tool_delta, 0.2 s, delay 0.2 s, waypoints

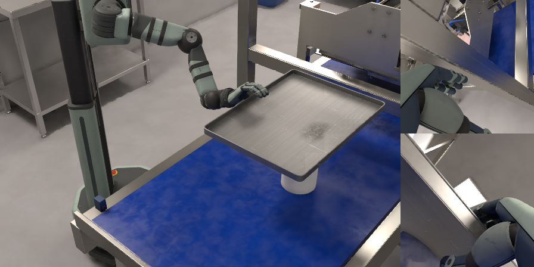R 171 858 1364, 72 17 -67, 13 -98 -12, 50, tips 13 8 105, 18 71 106, 3 71 105, -10 71 102. L 46 585 1902, 0 100 0, -100 0 -4, 81, tips 13 10 103, 18 -89 104, 3 -89 105, -11 -90 102. Camera 1096, -2 58 81, 100 3 0

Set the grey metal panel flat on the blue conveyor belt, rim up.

R501501518497500500500t500500500i500499500m500500500r500500500 L499500500500500500500
